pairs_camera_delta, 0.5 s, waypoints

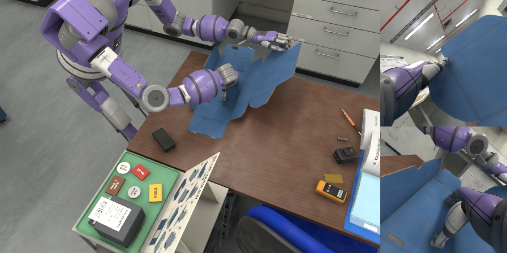R 164 -162 1379, 6 58 81, 31 -78 53, 96, tips 16 -10 122, 21 105 124, 4 107 125, -13 107 121. L 388 -313 1357, 67 62 40, -64 22 73, 0, tips 64 -96 80, 22 -81 105, 5 -84 111, -14 -78 106. Base. Camera 1771, -4 -60 -80

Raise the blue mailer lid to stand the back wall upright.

R: position x=-1 y=+5 z=+5 rotation rx=-0.2 ry=-0.1 rz=+0.4 thumb thumb_x=+1 thumb_y=+2 thumb_z=+1 index index_x=+0 index_y=+0 index_z=+0 middle middle_x=-1 middle_y=-2 middle_z=+2 ring ring_x=+0 ring_y=+0 ring_z=+0 | L: position x=+35 y=+40 z=+30 rotation rx=+6.7 ry=-13.4 rz=+10.1 thumb thumb_x=+0 thumb_y=+0 thumb_z=+0 index index_x=+2 index_y=+4 index_z=-1 middle middle_x=+0 middle_y=-1 middle_z=+0 ring ring_x=+0 ring_y=+0 ring_z=+0 | base forward=+0 left=+0 turn_left=+0.0
